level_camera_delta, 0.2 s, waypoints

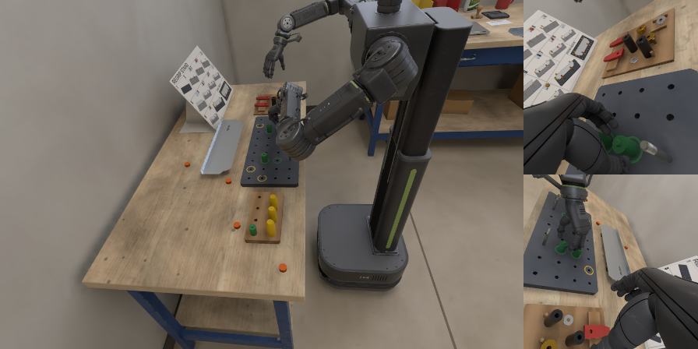R 9 557 1294, 0 100 0, -66 0 -75, 81, tips 13 -10 103, 18 89 104, 3 90 105, -11 90 102, -24 88 86. L 4 681 1052, 1 100 -2, 62 -2 -78, 35, tips 13 -15 105, 20 -64 106, 5 -63 105, -9 -34 55, -18 -33 49. Base. Camera 1593, -8 68 73, 99 11 0

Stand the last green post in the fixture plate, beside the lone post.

R500500500t500500500i500500500l500500500 L492470459500500500500t500500500i500500500m500500500r500501501l500500501 B500500500
